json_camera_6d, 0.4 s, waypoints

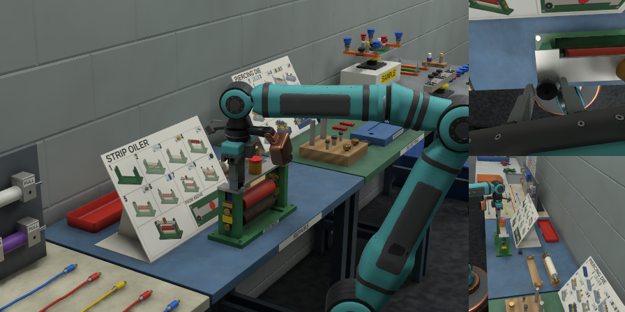R 8 69 1959, 0 94 34, 37 -31 87, 40. Base. Camera 1724, 0 -94 -34
{"arm": {"position": [0.008, 0.069, 1.959], "rotation": [-0.928, -0.129, 0.351, 0.374, -0.313, 0.873], "gripper": 0.040}, "base": [0.000, 0.000, 0.000]}

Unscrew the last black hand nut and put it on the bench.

{"arm": {"position": [0.008, 0.070, 1.959], "rotation": [-0.629, -0.265, 0.731, 0.777, -0.211, 0.593], "gripper": 0.040}, "base": [0.000, 0.000, 0.000]}
